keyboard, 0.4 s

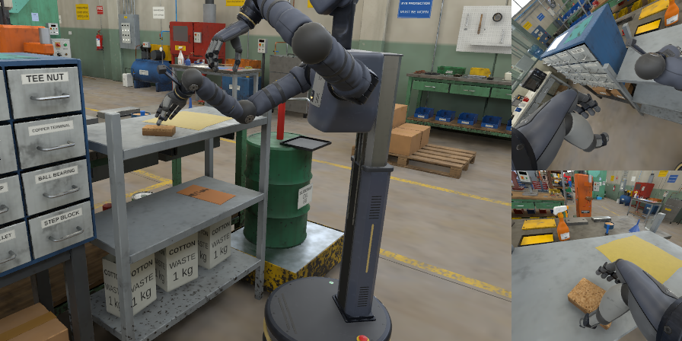R -341 315 1526, -51 86 -7, -22 -5 97, 88, tips 15 -5 124, 21 98 126, 4 98 125, -13 99 122, -27 95 107. L -88 105 1291, 0 100 0, 97 0 23, 44, tips 15 -17 125, 21 -76 126, 4 -77 126, -12 -77 122, -27 -79 109. Camera 1375, 1 31 95, 100 -4 0

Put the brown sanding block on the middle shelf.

R> a9 f33 w1 e3 l2 x1
